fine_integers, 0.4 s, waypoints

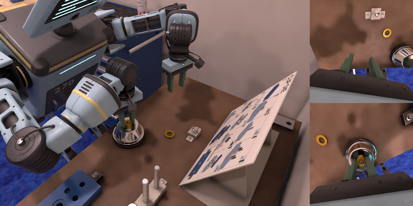R 444 -40 79, 1 -2 -100, -32 -95 1, 27. L 510 175 136, -1 0 -100, -29 -96 0, 46. Base. Camera 836 -423 638, -44 61 -66, 81 58 0
44382,-3970,7939,30841,-5146,260,2671,50954,17534,13629,31066,-4624,-95,4606,0,0,0

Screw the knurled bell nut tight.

44374,-3981,7929,30833,-5192,260,4276,50953,17532,13631,31066,-4624,-95,4606,2,1,0
